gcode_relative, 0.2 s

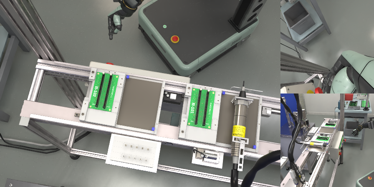R 592 74 761, 63 53 -57, 8 -77 -63, 0, tips 21 44 80, 18 48 124, 6 43 74, -10 40 67. Camera 841 668 1985, -16 -26 -95, -82 57 -1

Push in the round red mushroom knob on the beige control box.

G91 G1 X0.2 Y-0.4 Z-4.5
